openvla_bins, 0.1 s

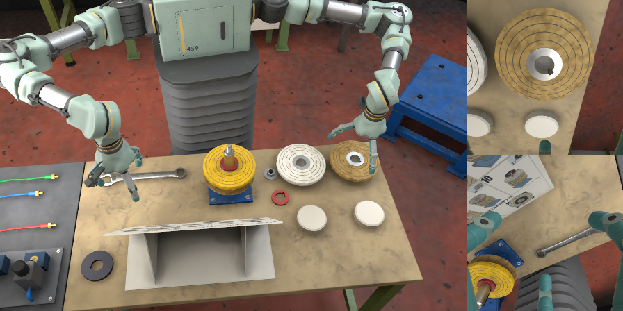R -282 64 1060, 1 60 80, -57 -66 49, 106, tips 0 -61 147, 53 30 147, -53 31 147. L 402 -28 1295, 0 60 80, 79 -49 36, 142, tips 0 98 136, 85 -49 136, -85 -49 137. Base. Camera 1936, 0 -59 -80

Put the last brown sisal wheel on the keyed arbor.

115 143 129 128 128 128 191 128 128 128 128 128 128 128 128 128 128 128 128 128 128 128 255 128 128 128 128 128 128 128 128 128 128 128 128
